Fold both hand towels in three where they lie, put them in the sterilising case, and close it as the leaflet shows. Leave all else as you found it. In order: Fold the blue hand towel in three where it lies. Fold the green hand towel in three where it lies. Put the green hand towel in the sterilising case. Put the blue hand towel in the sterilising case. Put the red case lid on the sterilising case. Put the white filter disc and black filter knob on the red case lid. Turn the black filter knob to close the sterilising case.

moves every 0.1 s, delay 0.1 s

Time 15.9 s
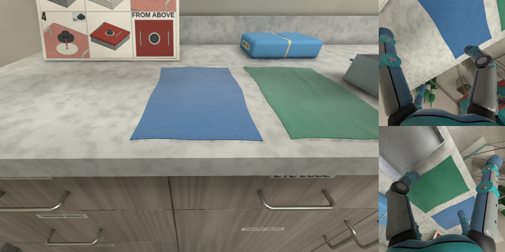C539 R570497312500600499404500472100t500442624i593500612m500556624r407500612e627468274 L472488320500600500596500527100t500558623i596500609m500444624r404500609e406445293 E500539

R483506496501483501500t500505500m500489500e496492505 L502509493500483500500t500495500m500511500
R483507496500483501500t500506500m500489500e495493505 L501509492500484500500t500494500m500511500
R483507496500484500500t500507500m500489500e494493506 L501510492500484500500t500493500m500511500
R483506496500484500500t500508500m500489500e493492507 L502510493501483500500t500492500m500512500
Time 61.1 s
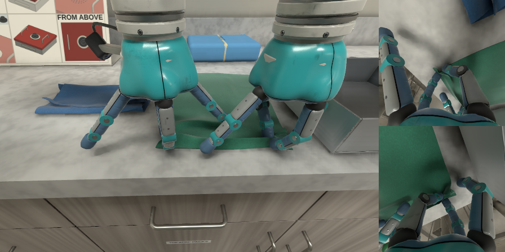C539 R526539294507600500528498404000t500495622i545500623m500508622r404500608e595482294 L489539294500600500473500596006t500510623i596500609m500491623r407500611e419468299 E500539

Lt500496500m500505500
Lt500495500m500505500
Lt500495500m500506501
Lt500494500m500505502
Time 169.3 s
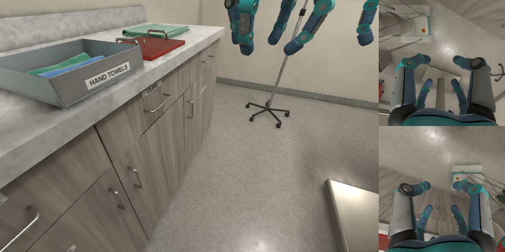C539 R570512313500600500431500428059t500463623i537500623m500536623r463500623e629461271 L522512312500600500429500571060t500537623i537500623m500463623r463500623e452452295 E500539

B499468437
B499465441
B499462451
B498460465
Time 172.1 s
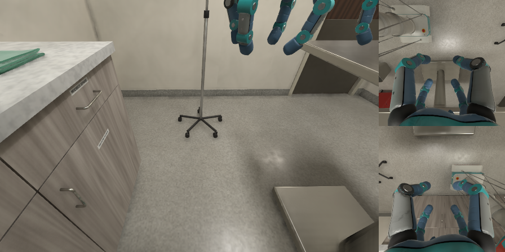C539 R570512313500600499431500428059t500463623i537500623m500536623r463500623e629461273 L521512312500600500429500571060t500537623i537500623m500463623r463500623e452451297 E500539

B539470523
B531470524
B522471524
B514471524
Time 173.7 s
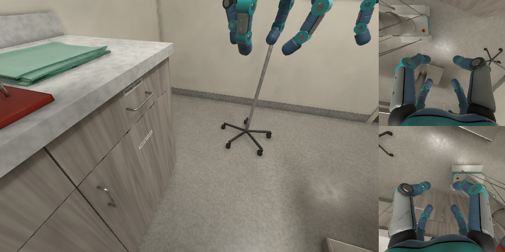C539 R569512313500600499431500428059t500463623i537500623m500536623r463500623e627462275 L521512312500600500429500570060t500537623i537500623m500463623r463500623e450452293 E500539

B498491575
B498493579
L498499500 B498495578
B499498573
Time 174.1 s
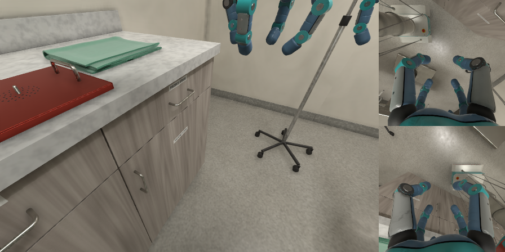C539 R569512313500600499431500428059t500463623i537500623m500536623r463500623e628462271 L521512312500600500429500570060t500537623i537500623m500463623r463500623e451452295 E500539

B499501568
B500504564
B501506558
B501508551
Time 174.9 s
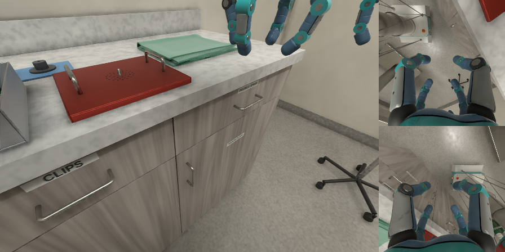C539 R569512313500600499431500428059t500463623i537500623m500536623r463500623e628461272 L521512312500600500429500570060t500537623i537500623m500463623r463500623e451452295 E500539

R502498496 L502498497 B500515507
L501498498 B501515509
B503516520
R498499501 L498499501 B504516529
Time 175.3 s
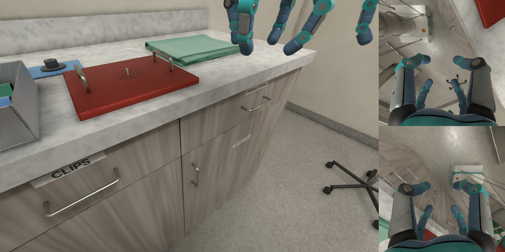C539 R569512313500600500431500428059t500463623i537500623m500536623r463500623e628462271 L521512312500600500429500570060t500537623i537500623m500463623r463500623e452452295 E500539

R498499502 B506517535
B509519544
B510521546
R499499501 L499499501 B511522549
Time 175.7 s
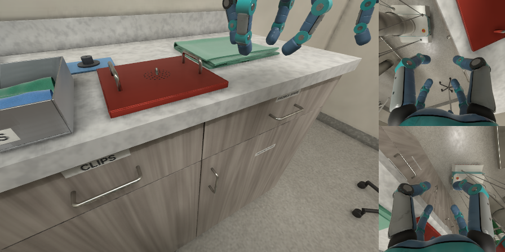C539 R569512313500600500431500428059t500463623i537500623m500536623r463500623e627462276 L521512312500600500429500570060t500537623i537500623m500463623r463500623e450452295 E500539

B512525551
B512527552
B512529553
B511532552
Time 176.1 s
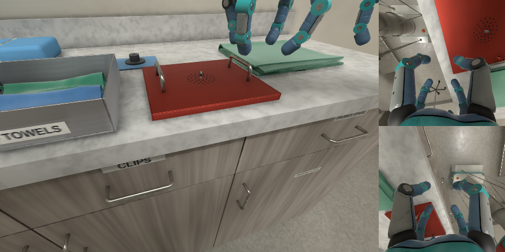C539 R569512313500600500431500428059t500463623i537500623m500536623r463500623e627462276 L521512312500600500429500570060t500537623i537500623m500463623r463500623e449452295 E500539

B510534547
B509537540
B508539532
B506541523
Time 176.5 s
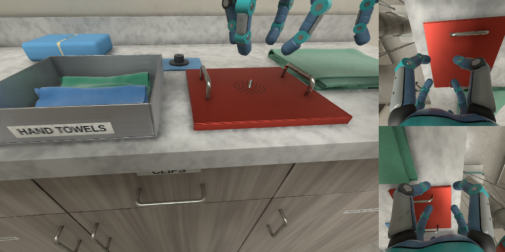C539 R569512313500600499431500428059t500463623i537500623m500536623r463500623e627462275 L521512312500600500429500570060t500537623i537500623m500463623r463500623e450452295 E500539

B503543513
B501545501
B499546493
hold
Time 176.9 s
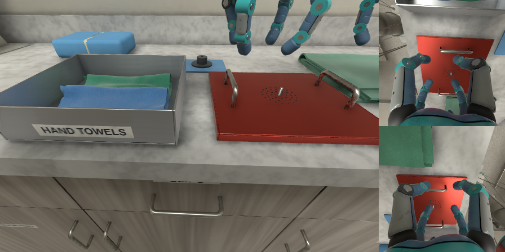C539 R569512313500600499431500428059t500463623i537500623m500536623r463500623e629461269 L521512312500600500429500570060t500537623i537500623m500463623r463500623e452451295 E500539

hold
hold
hold
hold
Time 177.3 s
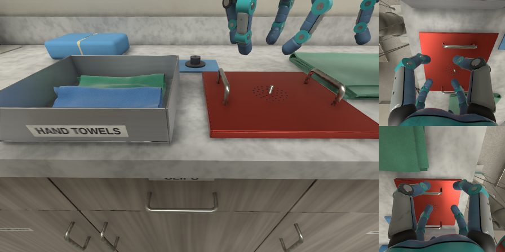C539 R569512313500600499431500428059t500463623i537500623m500536623r463500623e628461271 L521512312500600500429500570060t500537623i537500623m500463623r463500623e451451294 E500539

R501498497
hold
hold
hold
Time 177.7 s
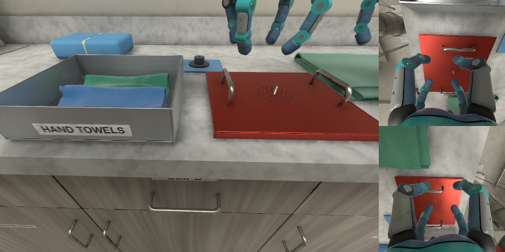C539 R569512313500600500431500428059t500463623i537500623m500536623r463500623e628461271 L521512312500600500429500570060t500537623i537500623m500463623r463500623e451451295 E500539

R495507508500501500500 L495507509500501500500 B500500500
R490515516 L490514518
R486519520500501500500 L486518524500501500500
R488519519500502500500 L489519521500502500500
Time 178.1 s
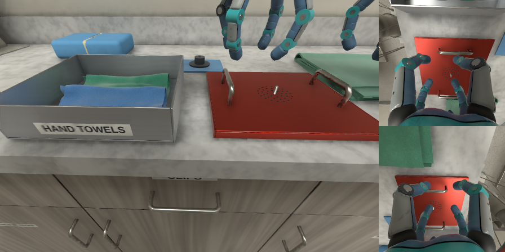C539 R566517318500600499430500429059t500463623i537500623m500536623r463500623e624466276 L518516318500600500429500571060t500537623i537500623m500463623r463500623e450455296 E500539

R493519512 L494519513500502500500
R497520504 L497520505
R499520500 L499521501
R500518500 L500518500
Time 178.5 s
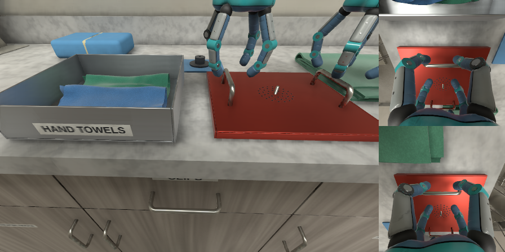C539 R563527322500600499429499430059t500463623i537500623m500536623r463500623e621471279 L515527323500600499431500572060t500537623i537500623m500463623r463500623e449461297 E500539

R500511499 L500511499
R500502499
hold
R500498499
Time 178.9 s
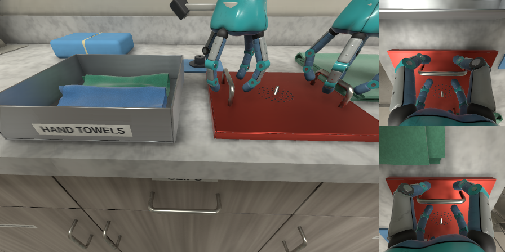C539 R563531322500600499429499430059t500463623i537500623m500536623r463500623e621472279 L515530323500600499431500572060t500537623i537500623m500463623r463500623e450463297 E500539

hold
R499499500 L499498500
R499498499t500505500i495500500m500496500r505500500 Lt500495500i495500500m500505500r505500500
R500497499
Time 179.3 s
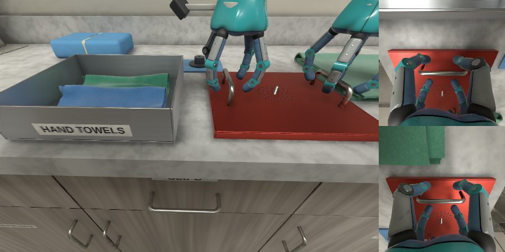C539 R563531323500600499429499430059t500463623i536500623m500536623r463500623e621472279 L515530323500600499431500572060t500537623i537500623m500464623r463500623e449463297 E500539

R500496499m500496500r505500500 Li495500500m500505500r505500500
Rt500504500i495500500m500496500r505500500 Lt500495500i495500500m500505500r505500500
Rt500504500i495500500m500496500r505500500 L500499499t500495500i495500500m500505500r505500500
R500499499t500504500m500496500r505500500 Li495500500m500505500r505500500
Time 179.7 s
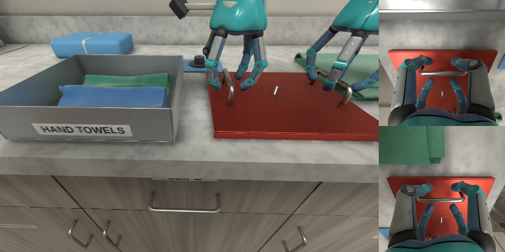C539 R563530323500600499429500430049t500469623i531500623m500531623r469500623e621472279 L515530323500600499431500572047t500530623i531500623m500469623r469500623e449463297 E500539

Rt500504500i495500500m500496500r505500500 Lt500495500i495500500m500505500r505500500
Rt500504500i495500500m500496500r505500500 Lt500496500i495500500m500505500r505500500
Rt500504500m500496500r505500500 Lt500496500i495500500m500505500r505500500
Rt500504500i495500500m500496500r505500500 Lt500496500i495500500m500505500r505500500
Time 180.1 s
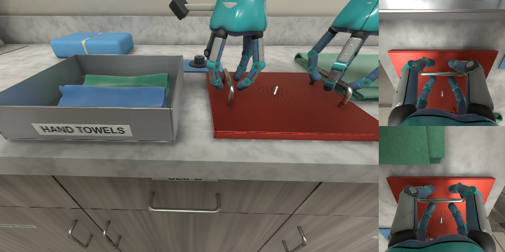C539 R563530323500600499429500430039t500474623i525500623m500527623r475500623e621472279 L515530323500600499431500572036t500525623i525500623m500475623r475500623e449463297 E500539

Rt500504500i495500500m500496500r505500500 Lt500496500i495500500m500505500r505500500
Rt500504500m500496500r505500500 Lt500496500i495500500m500505500r505500500
Rt500504500i495500500m500496500r505500500 Lt500496500i495500500m500505500r505500500
Rt500504500i495500500m500496500r505500500 Lt500496500i495500500m500506500r505500500
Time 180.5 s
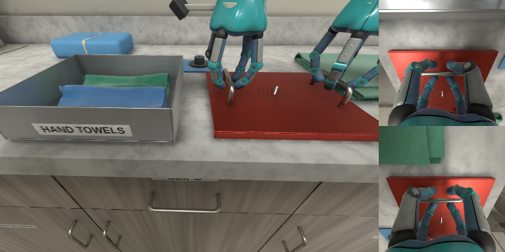C539 R563530323500600499429499430030t500479623i521500623m500523623r480500623e621472279 L515530323500600499431500572026t500520623i520500623m500480623r480500623e449463297 E500539

Rt500504500i495500500m500496500r505500500 Lt500496500i495500500m500506500r505500500
Rt500504500i495500500m500496500r505500500 Lt500495500i495500500m500506500r505500500
Rt500504500i495500500m500496500r505500500 Lt500495500i495500500m500506500r506500500
Rt500504500i495500500m500496500r506500500 Lt500495500i494500500m500506500r506500500
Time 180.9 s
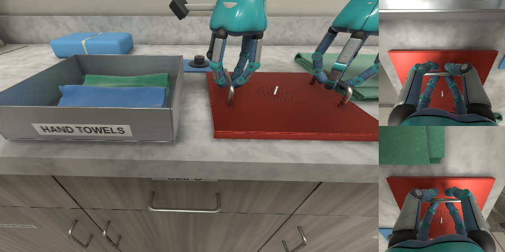C539 R563530323500600499429499430021t500484623i515500623m500518623r485500624e621472279 L515530323500600499431500572015t500515623i515500623m500487624r485500623e449463297 E500539

Rt500504500i495500500m500496500r504500499 Lt500497500i494500499m500506499r506500499
Rt500504500i495500500m500496500r500500499 Lt500501500i494500499m500507499r506500499
Rt500504500i494500500m500496500 Lt500496498i494500497m500507496r506500497
Rt500505500i499500499m500495500 Lt500487493i483500490m500518489r517500490
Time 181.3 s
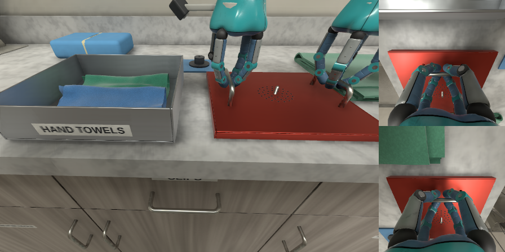C539 R563530323500600499429499430012t500488623i510500624m500514623r487500623e621472279 L515530323500600499431500572008t500513623i511500624m500491624r490500624e449463297 E500539

Rt500501500i498500499m500499500r502500500 Lt500480487i473500480m500526479r526500480
Rt500507496i487500493m500489494r513500494 Lt500481487i473500479m500528477r527500478
Rt500513491i477500485m500481487r522500487 Li476500480r526500479
Rt500515490i477500484m500479486r522500486 Lt500486491i478500483m500524481r524500482
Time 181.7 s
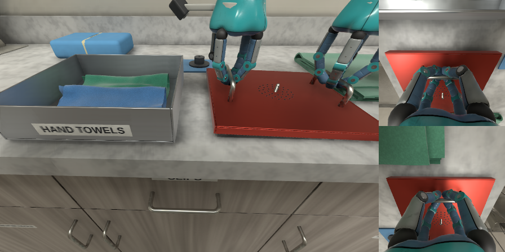C539 R563530323500600499429500430005t500491622i507500622m500510622r491500622e621472279 L515530323500600499431500572000t500507620i504500620m500495621r494500621e449463297 E500539

Rt500513492m500484489 Lt500506503i500500503m500496502r501500502
Ri481500487m500485491
Rt500496502i504500502m500502504r500500503 Lr500500501
Lt500496498i494500495m500508496r507500495
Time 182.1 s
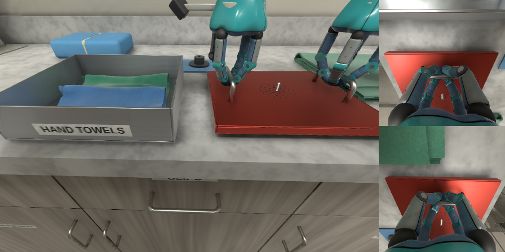C539 R563530323500600499429499430000t500493621i504500621m500507620r494500620e621472279 L515530323500600499431500572007t500511623i507500624m500491623r493500624e449463297 E500539

Rm500500503 Lt500490495i486500490m500516491r514500490
R499498499t500506497i491500495m500492495r508500495 Lt500485491i480500484m500523485r521500485
Rt500515491i479500486m500481486r519500485 Li480500485m500523484r520500485
Rt500516491i477500485m500480485r520500484 Lt500504502i502500502m500501501r497500502
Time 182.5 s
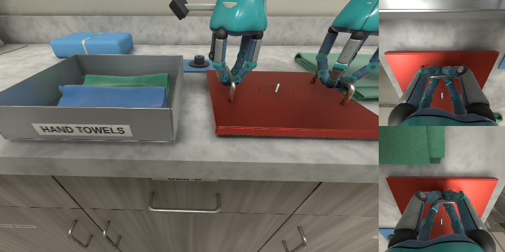C539 R563530323500600499429500430001t500492622i505500622m500507622r494500622e621472279 L515530323500600499431500572001t500507621i505500621m500493622r495500621e449463297 E500539

Ri479500485r520500485 Li503500502m500504501
R500497499t500498501i502500501m500502501r499500501 L500497499
R500492499t500504498i493500496m500493496r508500496 L500492499t500494497i490500494m500511493r509500494
R500486499t500510493i484500489m500484490r517500489 L500486499t500487492i479500486m500520485r520500487
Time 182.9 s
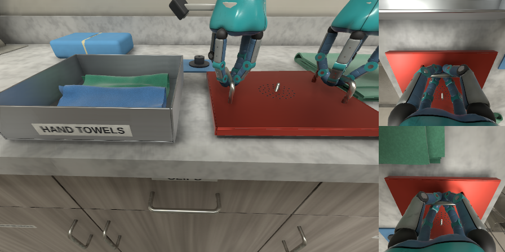C539 R563530323500600499429499430002t500492622i505500622m500507622r493500622e621472279 L515530323500600499431500572005t500512623i509500624m500493625r491500624e449462297 E500539

R498478498t500515490i478500484m500478485r523500484 L498478499t500485491i476500483m500522482r523500484
R495472498t500516489i477500482m500477483r523500482 L495472498i479500485m500521484
R489470498t500517489i476500480m500476481r525500480 L491470498t500487492i478500483m500523482r523500483
R485473498t500517487i474500478m500475479r526500478 L487473498
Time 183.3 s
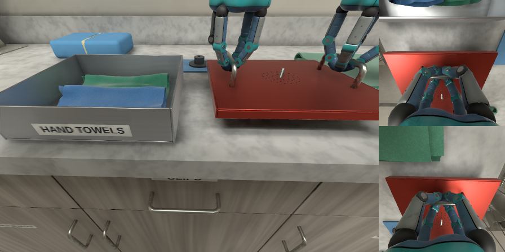C539 R562520323500600499429500430000t500493621i504500621m500506621r495500622e620467280 L513520323500600500431500572000t500507621i504500622m500495622r494500622e446456297 E500539

R483480498t500517488i475500479 L484480498t500485490i475500480m500525479r525500480
R483487498 L484487497t500483489i473500478m500528477r528500478
R483491499 L484490498
R483492499t500517488 L484491499
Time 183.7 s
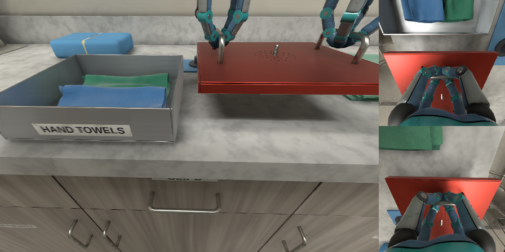C539 R555513322500600499429500430000t500493621i504500621m500506621r495500621e615465284 L506513322500600500431500572000t500507621i504500621m500495622r495500621e438452298 E500539

R477494498 L478494498t500503502i501500501m500501500r500500501
R470497499 L472497498t500495497i489500493m500513492r511500493
R466498499 L468498499t500487491i478500483m500524482r522500483
R466497498 L467499499t500499500i497500499m500505498r503500499
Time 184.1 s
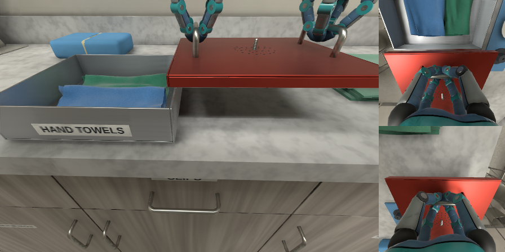C539 R544512322500600499429499430000t500493621i504500621m500506621r495500621e607465290 L496511322500600500431500572001t500508622i506500622m500493623r494500622e427450298 E500539

R467497498 L468499498t500492496i486500492m500516490r514500492
R467498499 L468499498t500485490i476500482m500526480r524500482
R467498499 L468498499t500480486i471500475m500531474r529500476
R467498499 L468499499t500482487
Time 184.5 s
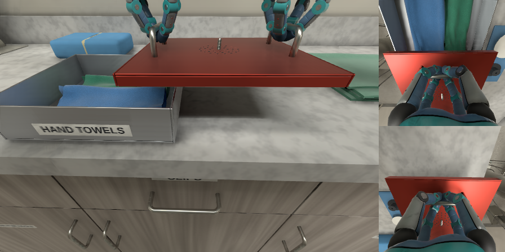C539 R529512322500600499429499430000t500493621i504500621m500506621r495500621e595465295 L481512322500600500431500572000t500507621i505500622m500494623r495500622e413450296 E500539

R467497498 L468499499i472500476
R467497498 L469498498
R468498498 L469498498i472500477
R468498499 L468498498
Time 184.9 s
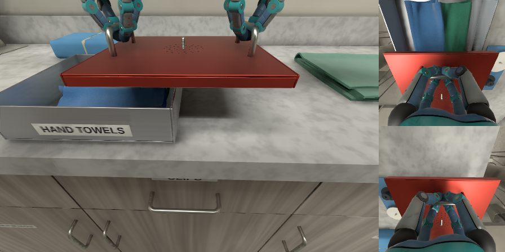C539 R515511321500600499429500430000t500493621i504500621m500506621r495500621e582465299 L467511322500600500431500572000t500506621i505500622m500494623r496500622e401449292 E500539

R467498498 L468498498
R467497498 L468499498
R470498498 L472499498
R474499498 L476499498
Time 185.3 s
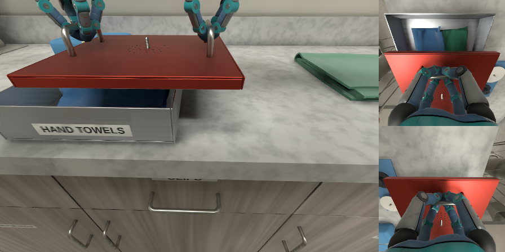C539 R501511321500600499429500430000t500493621i504500621m500506621r495500621e569464300 L453511321500600500431500572000t500506621i505500622m500494623r496500622e390449286 E500539

R477499498 L478500498
R477499499 L478500498
R478500499 L478501498
R480502498 L480502499
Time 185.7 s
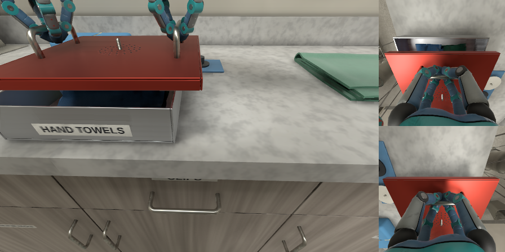C539 R491512321500600499429499430000t500493621i504500621m500506621r495500621e559464300 L443512321500600499431500572000t500506621i505500622m500494623r496500622e382450281 E500539

R485503499 L486503499
R491502499 L492503499
R496500499 L497502499
R499499499
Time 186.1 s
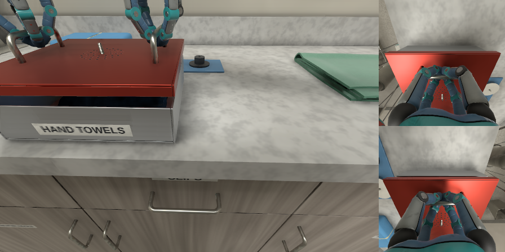C539 R485514321500600499429500430000t500493621i504500621m500506621r495500621e555465299 L437514321500600499431500572000t500506621i505500622m500494623r496500622e379450279 E500539

hold
hold
R501505497 L502504497
R502510496 L503508496
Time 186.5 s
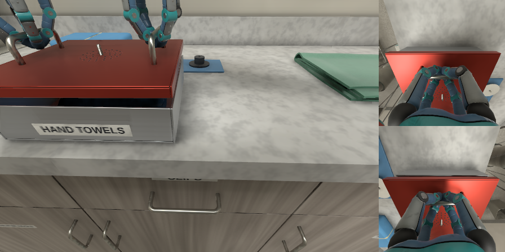C539 R486516320500600499429500430000t500493621i504500621m500506621r495500621e555465299 L437515321500600499431500572000t500506621i505500622m500494623r496500622e379451279 E500539

R502507497 L503506497
hold
R500499498
L501499498
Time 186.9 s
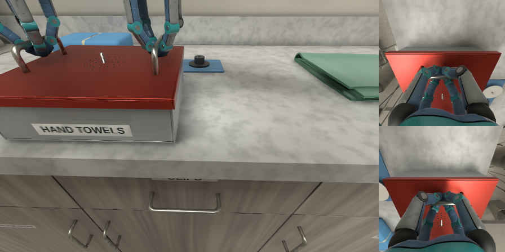C539 R486517320500600499429500430000t500493621i504500621m500506621r495500621e555467300 L438516320500600500431500572000t500506621i505500622m500494623r496500622e379452280 E500539

hold
R500501499 L501502499
R500504499 L501504499
R500505499 L501505499
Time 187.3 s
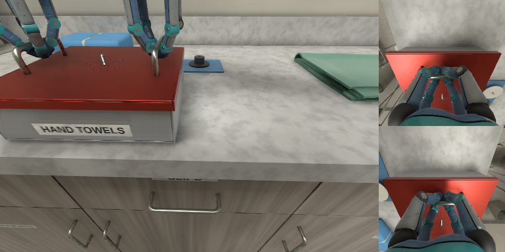C539 R486518320500600499429500430000t500493621i504500621m500506621r495500621e555467300 L438518320500600500431500572000t500506621i505500622m500494623r496500622e379452280 E500539

R500505499 L501506498
R500506498 L501507498
R500506498 L501506499
L501503499
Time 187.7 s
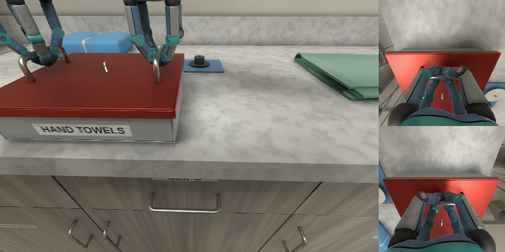C539 R486521320500600499429500430000t500493621i504500621m500506621r495500621e556469300 L438521320500600500431500572000t500506621i504500622m500494623r495500622e380454280 E500539

R501501499 Lt500483488
hold
hold
hold
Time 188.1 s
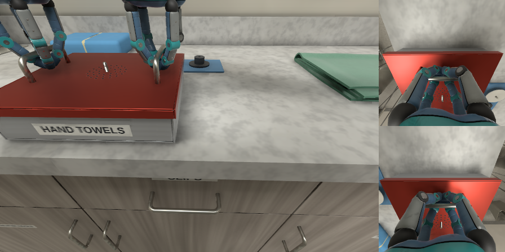C539 R486522320500600499429500430000t500493621i504500621m500506621r495500621e556469300 L438521320500600499431500572000t500506621i505500622m500494623r495500622e380454281 E500539

hold
hold
hold
hold
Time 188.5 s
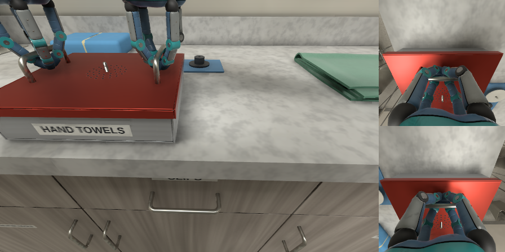C539 R486522320500600499429500430000t500493621i504500621m500506621r495500621e556469300 L438521320500600499431500572000t500506621i505500622m500494623r495500622e380454281 E500539

hold
hold
hold
hold
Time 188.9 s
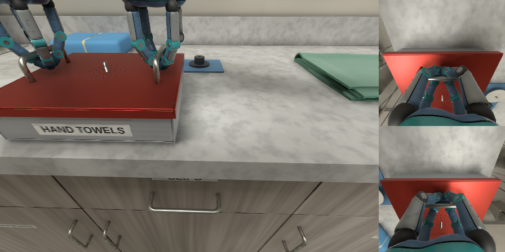C539 R486522320500600499429500430000t500493621i504500621m500506621r495500621e556469300 L438521320500600499431500572000t500506621i505500622m500494623r495500622e380454281 E500539

hold
hold
hold
hold
